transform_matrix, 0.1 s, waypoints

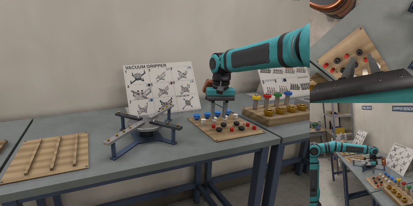R 663 -77 78, 0 1 -100, 44 90 1, 36. Camera -25 487 412, 89 -35 -30, -37 -93 -2
matrix: -0.896 0.445 -0.001 0.663 0.445 0.896 0.007 -0.077 0.004 0.006 -1.000 0.078; gripper: 0.036

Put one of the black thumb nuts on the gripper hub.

matrix: -0.990 0.144 -0.003 0.662 0.144 0.990 -0.001 -0.086 0.003 -0.001 -1.000 0.049
